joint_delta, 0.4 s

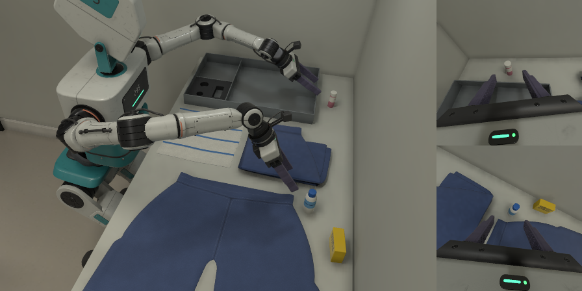R joints 122 21 -125 66 -72 57 23, 702 -173 132, 54 4 -84, 26 -96 13, 84. L joints 101 47 -100 74 -120 52 51, 749 376 105, 77 15 -62, 18 -98 -1, 75. Torso joints 194. Base. Camera 674 -990 1009, -17 70 -69, 97 24 1

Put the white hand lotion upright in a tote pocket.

R464504518477458468615497 L483492500477474468516496 T499 B500500500
